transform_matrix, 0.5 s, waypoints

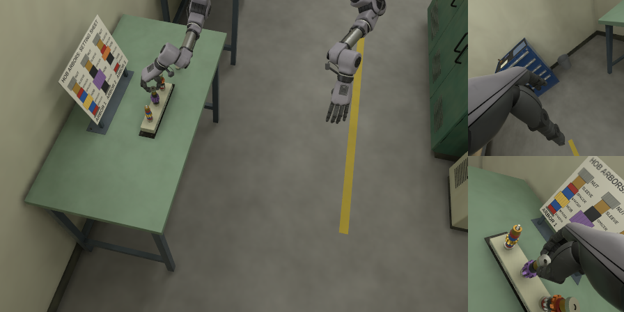R 400 -394 169, 1 1 -100, 46 -89 0, 22, tips 15 27 124, 22 63 125, 5 64 125, -12 43 56, -28 40 50. L 408 432 305, 0 0 -100, -100 0 0, 96, tips 15 12 123, 26 -105 124, 5 -106 125, -16 -106 122, -40 -102 103. Base. Camera 1511 223 1677, -49 -9 -87, -23 97 3
right matrix: 0.886 0.464 0.010 0.400 0.464 -0.886 0.010 -0.394 0.014 -0.004 -1.000 0.169; gripper: 0.022; thumb: 0.015 0.027 0.124; index: 0.022 0.063 0.125; middle: 0.005 0.064 0.125; ring: -0.012 0.043 0.056; little: -0.028 0.040 0.050
left matrix: 0.001 -1.000 0.001 0.408 -1.000 -0.001 0.002 0.432 -0.002 -0.001 -1.000 0.305; gripper: 0.096; thumb: 0.015 0.012 0.123; index: 0.026 -0.105 0.124; middle: 0.005 -0.106 0.125; ring: -0.016 -0.106 0.122; little: -0.040 -0.102 0.103
base: 0.000 0.000 0.000

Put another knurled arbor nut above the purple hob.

right matrix: 0.887 -0.461 0.002 0.399 -0.461 -0.887 -0.004 -0.396 0.003 0.003 -1.000 0.167; gripper: 0.007; thumb: 0.017 0.041 0.121; index: 0.021 0.054 0.122; middle: 0.005 0.060 0.124; little: -0.027 0.040 0.050
left matrix: 0.000 -1.000 0.001 0.408 -1.000 0.000 0.000 0.432 0.000 -0.001 -1.000 0.305
base: 0.000 0.000 0.001
